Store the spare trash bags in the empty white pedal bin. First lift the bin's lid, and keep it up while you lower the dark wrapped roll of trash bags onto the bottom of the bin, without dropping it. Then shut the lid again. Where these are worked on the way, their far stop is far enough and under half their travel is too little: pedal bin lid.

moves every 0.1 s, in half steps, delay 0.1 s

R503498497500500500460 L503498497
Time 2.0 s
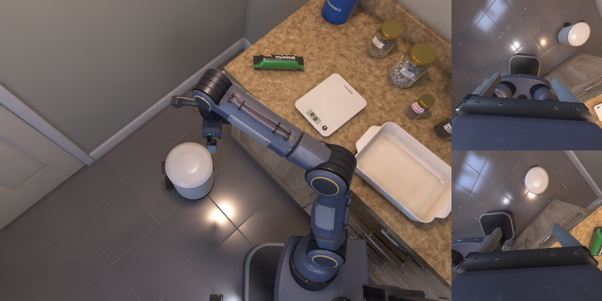C572 R492713335500600499504501600110e558670294 L494691215500600500504500600110e545664164

R497508500503492495460
R490522501506480485460
R484534500508472478500 L500500497
R483536501506470476500
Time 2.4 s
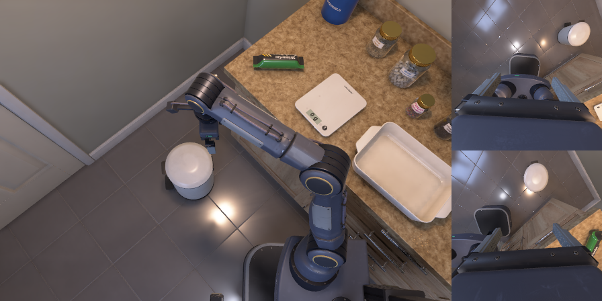C572 R490716335507600502495499600106e555671295 L495691215500600500504500600110e545664164

R483534501506470476460
R483534501508470475460
R484534500508470475460
R484534503506470476468
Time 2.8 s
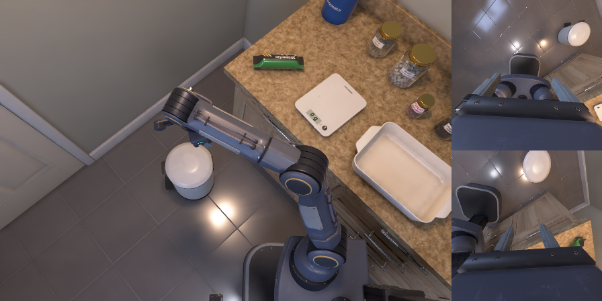C572 R487724336524597510473497596048e544675295 L494691215500600500504500600110e545664164

R484532503506470476500
R483532501506470476500
R481534503506470476500
R480534504506470476500
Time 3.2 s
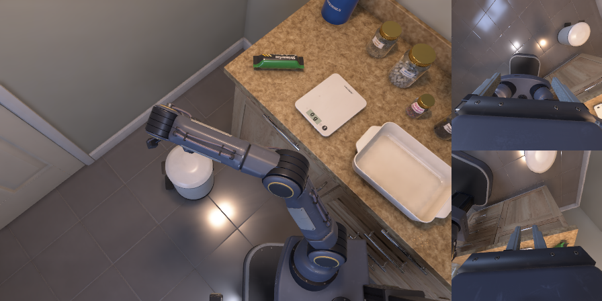C572 R483730337536591519454499589024e535679295 L494691215500600500504500600110e545664164

R480532504505472475500
R480532501507472474500
R480532501507472474500
R480530501506472476500
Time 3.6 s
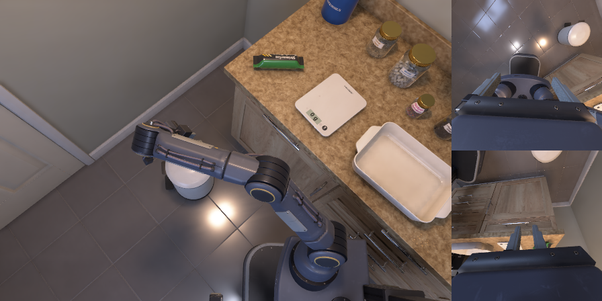C572 R478738338547583531437506577024e525686293 L494691215500600500504500600110e545664164

R477530501505470475500
R476530502505470475500
R475530505505472475500
R475528505505472475500
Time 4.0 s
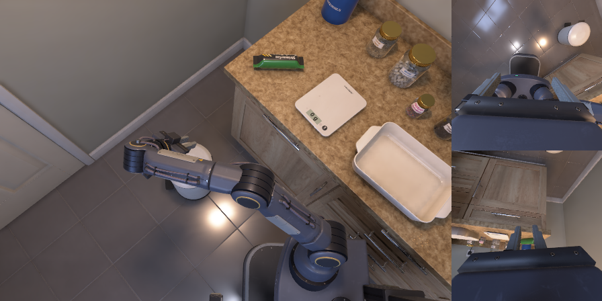C572 R472746339554570547423518561024e517692290 L494691215500600500504500600110e545664164

R477528504507472474500
R477526504505472475500
R474528503505472475500
R471530503507472474500
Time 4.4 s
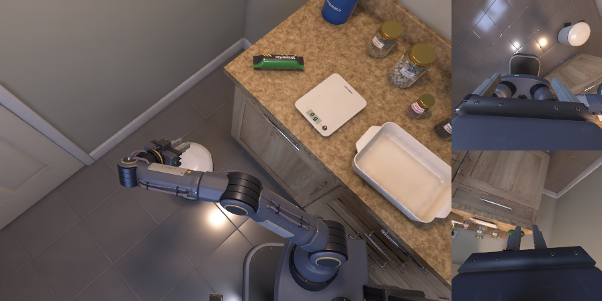C572 R468751340555559558417530547024e510699287 L494691214500600500504500600110e545664164

R471530503505472472500
R470530504505470472500
R470528502504472473500
R469526500504472473500
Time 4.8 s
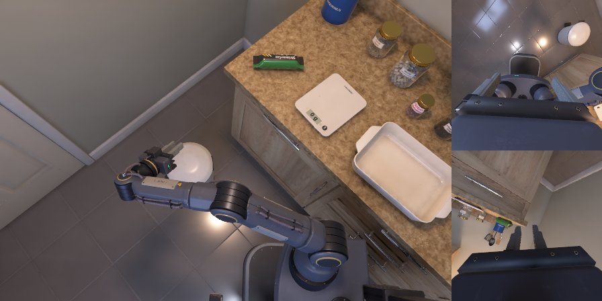C572 R460759341552544573417548529024e504707284 L494691214500600500504500600110e545664164

R469528500504472473500
R470528502505474475500
R469528503507474474500
R466526503505472472500
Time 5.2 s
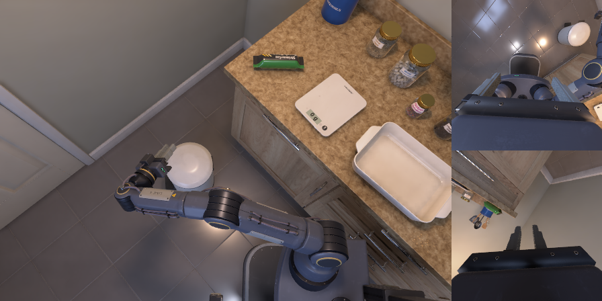C572 R453765342544533584424563515024e500714280 L494691214500600500504500600110e545664164

R466526503505472472500
R466526503505474472500
R466528503505474472500
R466530500505474472500
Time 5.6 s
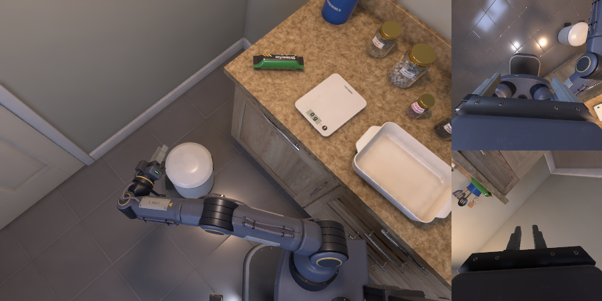C572 R445772343532521592437578504024e496722277 L494691214500600500504500600110e545664164

R466528500505474472500
R463528500505474472500
R462528501505474472500
R462528501505474472500
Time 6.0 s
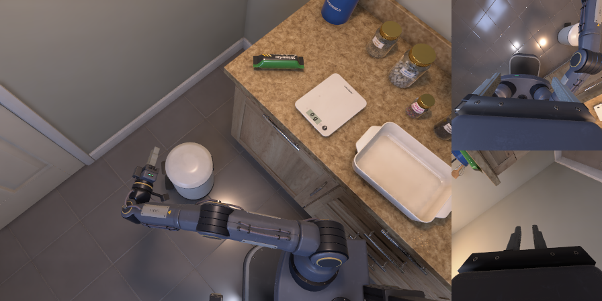C572 R437778343518512598455589497024e494729274 L494691214500600500504500600110e545664164

R462528501507474471500
R463528500507474471500
R463530497507474471500
R464530494507476471500
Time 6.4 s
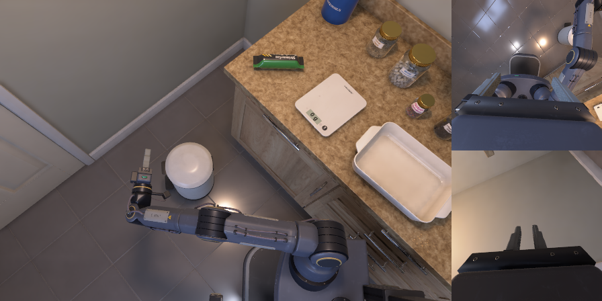C572 R429785343501506600476597495024e493737272 L494691214500600500504500600110e545664164

R472522495505482478500
hold
hold
hold
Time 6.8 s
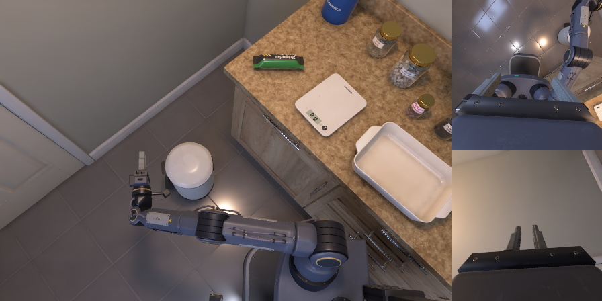C572 R424789343492504600489599496024e492741271 L494691214500600500504500600110e545664164

hold
R502498499
hold
R502502499 L503502497
R502508499e501510507 L503508497e498510501
R503514500e501518507 L502516499e497520503
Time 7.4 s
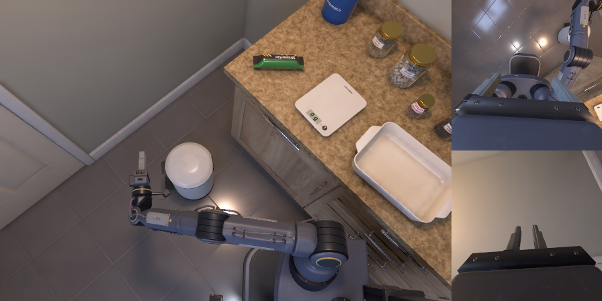C572 R424789343492504600489599495024e492742271 L494691214500600500505500600110e545664164

R503522500e500524503 L503524500e497528503
R502526499e500530500 L503528500e498532501
R503534497e500538500 L503534497e498538501
R502540499e500544500 L502540499e498542501
